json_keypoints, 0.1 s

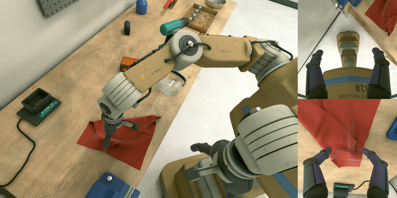R 537 -252 57, 8 -4 -100, 57 82 1, 80, tips 0 -49 146, 0 47 147. L 347 5 277, 0 0 -100, 0 -100 0, 126, tips 0 75 146, 0 -74 147. Camera 536 38 709, -22 -52 -82, -96 27 9
{"right": {"points": [527.2, -247.4, 176.6, 508.1, -293.0, 56.3, 565.0, -210.9, 57.7], "thumb": [0.0, -49.4, 146.2], "index": [0.0, 47.1, 147.1]}, "left": {"points": [347.2, 4.7, 396.9, 347.0, -68.2, 276.8, 347.1, 77.9, 277.0], "thumb": [0.0, 74.6, 146.0], "index": [0.0, -74.1, 146.5]}}

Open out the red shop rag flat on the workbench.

{"right": {"points": [530.6, -253.7, 178.1, 503.4, -294.7, 56.0, 576.7, -215.5, 60.9], "thumb": [0.0, -52.9, 145.8], "index": [0.0, 52.1, 146.6]}, "left": {"points": [347.2, 4.7, 396.8, 347.1, -68.3, 276.8, 347.2, 77.8, 276.8]}}
